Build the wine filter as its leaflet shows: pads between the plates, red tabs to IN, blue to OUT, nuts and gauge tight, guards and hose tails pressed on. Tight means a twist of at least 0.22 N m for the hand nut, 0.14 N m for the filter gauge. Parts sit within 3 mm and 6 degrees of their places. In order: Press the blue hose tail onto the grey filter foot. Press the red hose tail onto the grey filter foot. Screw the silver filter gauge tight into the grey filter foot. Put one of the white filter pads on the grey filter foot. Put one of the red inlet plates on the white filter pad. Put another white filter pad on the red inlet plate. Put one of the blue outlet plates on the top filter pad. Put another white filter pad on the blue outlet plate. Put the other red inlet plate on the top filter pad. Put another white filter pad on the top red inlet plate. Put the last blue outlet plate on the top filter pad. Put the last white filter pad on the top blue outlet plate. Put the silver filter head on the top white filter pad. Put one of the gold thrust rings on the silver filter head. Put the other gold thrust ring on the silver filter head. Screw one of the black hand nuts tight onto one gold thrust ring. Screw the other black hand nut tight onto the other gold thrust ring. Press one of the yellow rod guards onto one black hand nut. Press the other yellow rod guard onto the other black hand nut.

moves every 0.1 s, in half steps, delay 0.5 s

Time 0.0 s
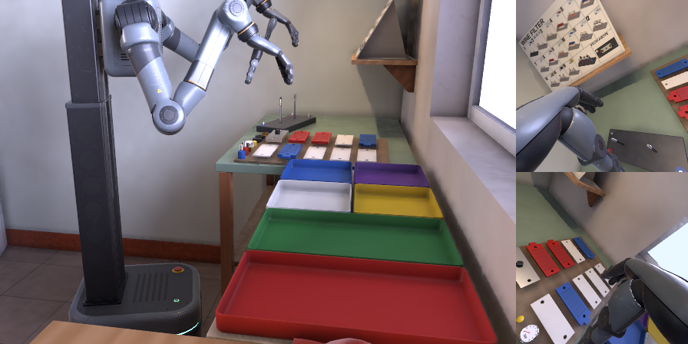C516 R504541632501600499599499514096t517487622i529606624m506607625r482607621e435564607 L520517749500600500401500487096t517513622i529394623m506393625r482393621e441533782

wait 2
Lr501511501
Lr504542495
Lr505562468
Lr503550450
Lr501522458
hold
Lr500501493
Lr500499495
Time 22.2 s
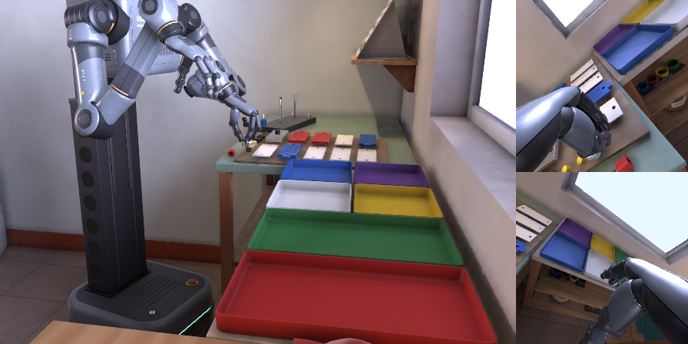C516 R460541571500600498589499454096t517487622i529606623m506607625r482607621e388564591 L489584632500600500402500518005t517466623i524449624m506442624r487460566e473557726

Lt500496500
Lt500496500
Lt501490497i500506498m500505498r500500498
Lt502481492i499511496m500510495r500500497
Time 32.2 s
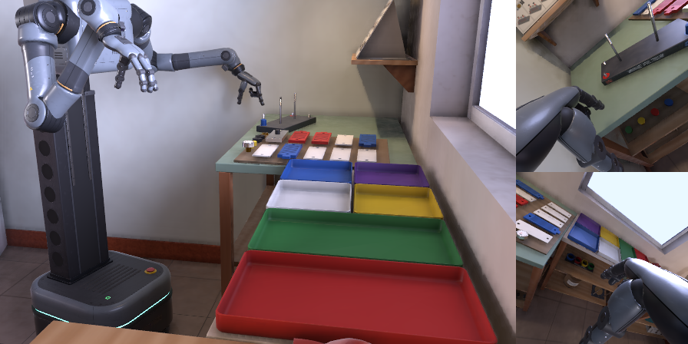C516 R415541594500600498589499454096t517487622i529606623m506607625r482607621e344564614 L490581810500600499402500518066t516511622i529399625m506457575r487460567e379538803

hold
hold
hold
hold
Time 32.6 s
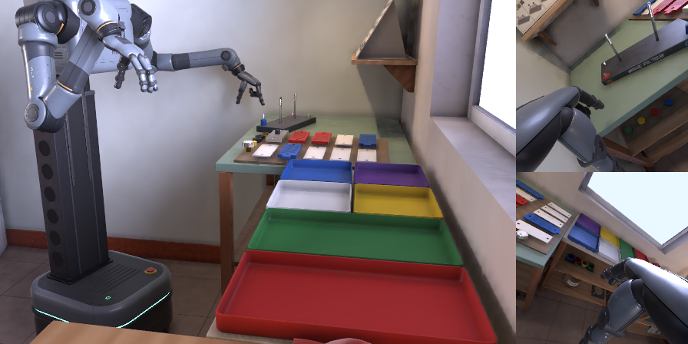C516 R415541594500600498589499454096t517487622i529606623m506607625r482607621e344564614 L490581810500600499402500518069t517513622i529399625m506456575r487460567e379538803

hold
hold
hold
L493504481500502500500
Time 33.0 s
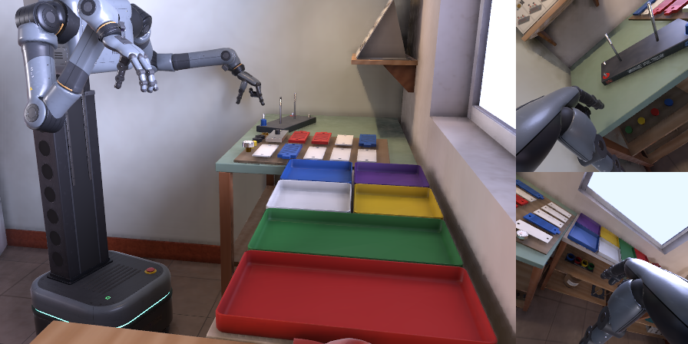C516 R415541594500600498589499454096t517487622i529606623m506607625r482607621e344564614 L490581810500600499402500518068t517513622i529399625m506456575r487460567e379538803

L483508461497504500500
L470512440494508500500
L459512425493512501500t499498501i500498500
L451514414490514501500
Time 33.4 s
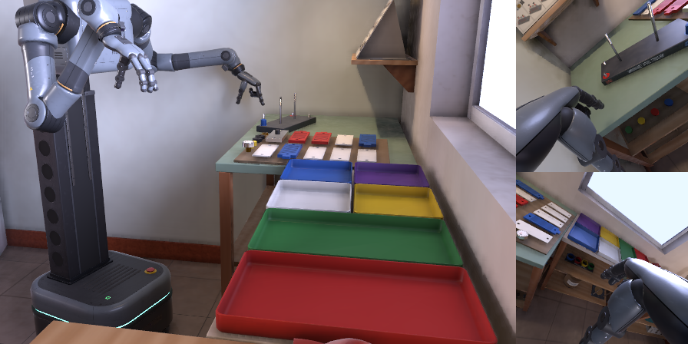C516 R415541594500600498589499454096t517487622i529606623m506607625r482607621e344564614 L490581810500600499402500518068t517513622i529399625m506456575r487460567e379538803

L450520410489514503500t500495501i500501500
L451526408490516501500t500495501i499505501
L454528408490516501500t500490503i499511503m500500497r500500498
L454532408491514503500t500496501i500505500m500499500r500500499
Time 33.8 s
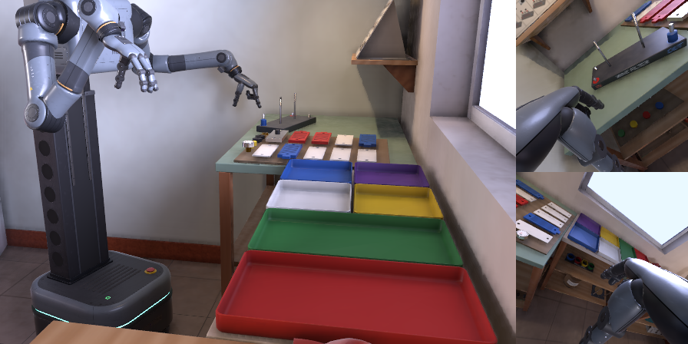C516 R415541594500600498589499454096t517487622i529606623m506607625r482607621e344564614 L485584798499600496403500523069t517512622i529398625m506456575r487460567e372540801

L456536410491512503500t500496500i500504499m500500501r500500501
L457540411491510503500t500494499i500505498r500500501
L461542413491508503500i499508499
L464544413493508501500t500493499i499509500
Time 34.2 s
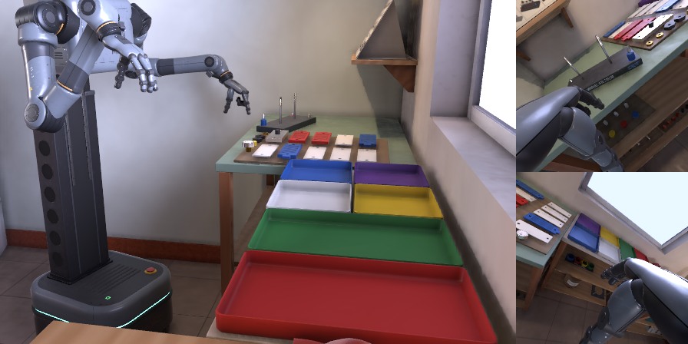C516 R415541594500600498589499454096t517487622i529606623m506607625r482607621e344564614 L474589778498599489406502534060t517506624i528403626m506456574r487460566e363543796

L465544411494508503500t500490500i500505500
L468546412494508503500t500490500i500505500
L472550413494506503500t500490500i500505500
L477550409496506501500t500493500i500505500
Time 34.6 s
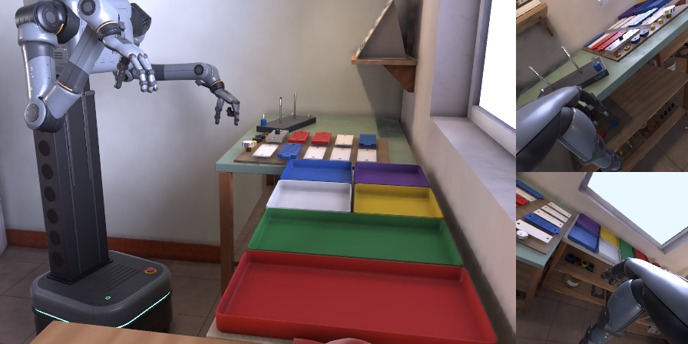C516 R415541594500600498589499454096t517487622i529606623m506607625r482607621e344564614 L465597759495599484409502541047t517498624i527412625m506456575r487460567e357546791

L481548408496506501500t500497500i500505500e500534448
L484546405496504501500i500505500
L485546403494504503500t500498500i500505500
L487544402496504504500t500497500i500504500e520524472
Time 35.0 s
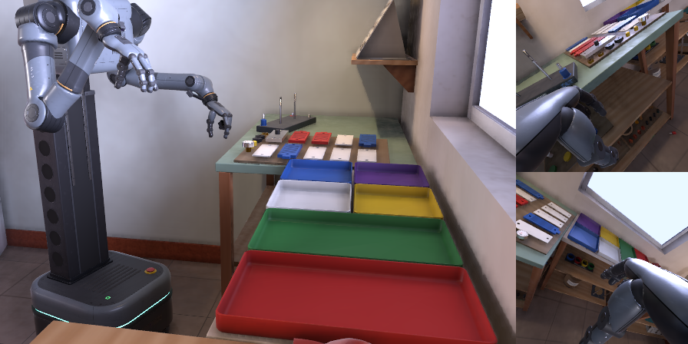C516 R415541594500600498589499454096t517487622i529606623m506607625r482607621e344564614 L458607740492598480411502546033t517487624i527419625m506456575r487460567e354550783

L488542404497504503500i500503499m500500499e533520488
L488540404496504501500t500490498i499510498m500500497r500500498e534520484
L490540402494504503500t500498500i500502500m500500499r500500501e537522478
L493536399494504503500t500493499i499506499m500500499r500500499e543524476
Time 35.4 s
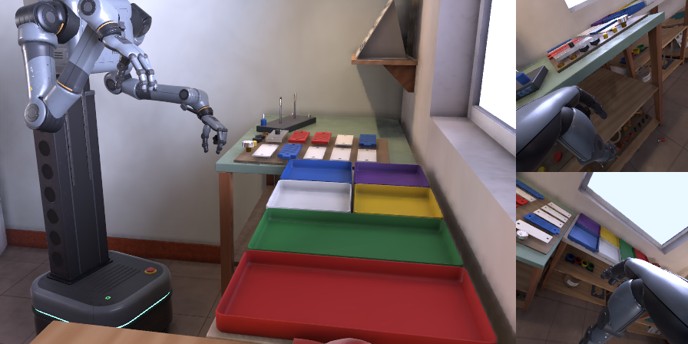C516 R415541594500600498589499454096t517487622i529606623m506607625r482607621e344564614 L454617719490597477413503549026t517483624i526426625m506456575r487460567e355557772

L495534399494504503500t500503501i501495501m500500502r500500501e545524469
L498534400e552522467
L500532401497502503500e562520472
L501532402494504503500t500502500e566518470
